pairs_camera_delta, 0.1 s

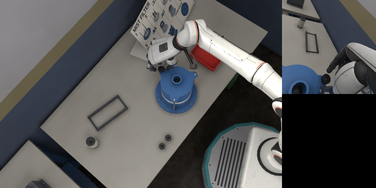R 91 -115 1352, 9 31 95, -99 8 7, 24, tips 21 34 176, 22 98 178, 9 62 105, -14 57 94, -30 55 84. Camera 2308, -9 -31 -95

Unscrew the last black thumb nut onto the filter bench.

position x=+0 y=+1 z=+4 grip=+1 thumb thumb_x=+0 thumb_y=+0 thumb_z=+0 index index_x=+0 index_y=+0 index_z=+0 middle middle_x=+0 middle_y=-1 middle_z=+0 ring ring_x=+0 ring_y=+0 ring_z=+0 little little_x=+0 little_y=+0 little_z=+0
